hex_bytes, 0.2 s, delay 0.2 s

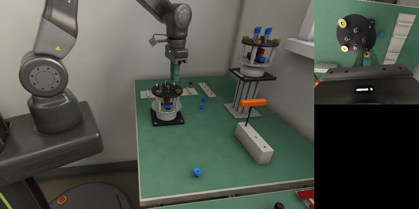R 68 277 682, -1 100 0, -31 0 95, 19. Base. Camera 1259, 0 51 86, 100 1 0

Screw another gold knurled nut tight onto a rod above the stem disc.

800801809800800800FF8800800800
